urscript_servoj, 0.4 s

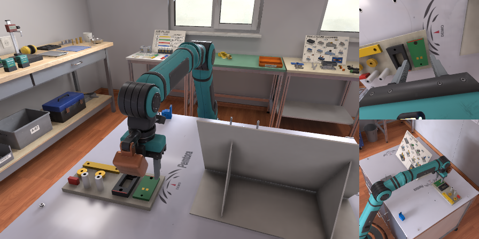R joints 1 24 69 0 86 -5, 901 -21 74, 0 0 -100, -6 100 0, 55. Base. Camera 1367 232 520, -84 -28 -47, -31 95 0
servoj([0.0260, 0.4251, 1.2050, 0.0027, 1.5076, -0.0824])
rq_move(128)
set_base([0.000, 0.000, 0.0000])

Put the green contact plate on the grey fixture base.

servoj([0.0257, 0.4270, 1.2157, 0.0025, 1.4923, -0.0837])
set_base([0.000, 0.000, -0.0001])
